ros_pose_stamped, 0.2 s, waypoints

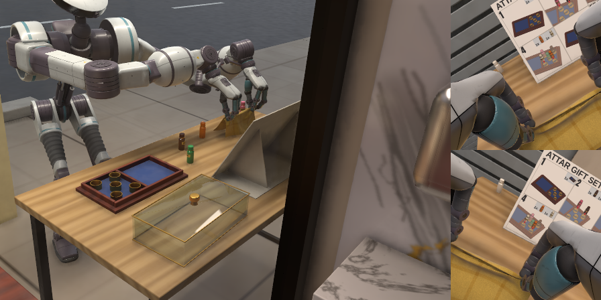R 625 439 99, -2 8 -100, 97 25 0, 0, tips 19 52 151, 25 67 154, 6 65 153. L 583 595 99, 2 -7 -100, -97 -25 0, 0, tips 22 -48 153, 31 -64 155, 6 -60 152. Camera 2057 -652 803, -72 54 -43, 57 82 7
right_pose: {position: {x: 0.6247, y: 0.4386, z: 0.0992}, orientation: {x: -0.610, y: -0.791, z: -0.025, w: 0.032}}
right_gripper: {position: 0.0000}
right_thumb: {thumb_x: 0.0186, thumb_y: 0.0522, thumb_z: 0.1511}
right_index: {index_x: 0.0255, index_y: 0.0668, index_z: 0.1542}
right_middle: {middle_x: 0.0057, middle_y: 0.0648, middle_z: 0.1532}
left_pose: {position: {x: 0.5827, y: 0.5954, z: 0.0987}, orientation: {x: 0.790, y: -0.612, z: 0.029, w: 0.022}}
left_gripper: {position: 0.0000}
left_thumb: {thumb_x: 0.0215, thumb_y: -0.0476, thumb_z: 0.1535}
left_index: {index_x: 0.0306, index_y: -0.0645, index_z: 0.1555}
left_middle: {middle_x: 0.0056, middle_y: -0.0598, middle_z: 0.1522}

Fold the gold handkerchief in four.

right_pose: {position: {x: 0.6370, y: 0.4405, z: 0.1080}, orientation: {x: -0.610, y: -0.791, z: -0.025, w: 0.031}}
right_thumb: {thumb_x: 0.0252, thumb_y: 0.0801, thumb_z: 0.1376}
right_index: {index_x: 0.0291, index_y: 0.0446, index_z: 0.1441}
right_middle: {middle_x: 0.0068, middle_y: 0.0566, middle_z: 0.1493}
left_pose: {position: {x: 0.5953, y: 0.5981, z: 0.1087}, orientation: {x: 0.791, y: -0.611, z: 0.030, w: 0.021}}
left_gripper: {position: 0.0005}
left_thumb: {thumb_x: 0.0257, thumb_y: -0.0839, thumb_z: 0.1368}
left_index: {index_x: 0.0278, index_y: -0.0374, index_z: 0.1422}
left_middle: {middle_x: 0.0069, middle_y: -0.0543, middle_z: 0.1485}
